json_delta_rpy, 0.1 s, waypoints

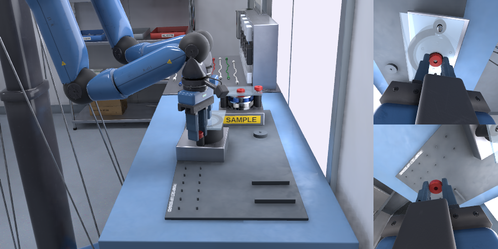R 457 -260 160, 0 0 -100, 52 85 0, 28. L 464 -44 134, 0 0 -100, -98 19 0, 29. Base. Camera 509 -1213 560, -8 93 -37, 100 6 -5

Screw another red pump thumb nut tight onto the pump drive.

{"right": {"position": {"x": 0.9, "y": -0.2, "z": -0.6}, "rotation": {"roll": -0.1, "pitch": -0.2, "yaw": -0.3}, "grip": 0.20}, "left": {"position": {"x": -0.1, "y": 0.0, "z": -0.1}, "rotation": {"roll": 0.0, "pitch": 0.0, "yaw": -34.7}, "grip": 0.22}, "base": {"forward": 0.2, "left": -0.3, "turn_left": 0.0}}
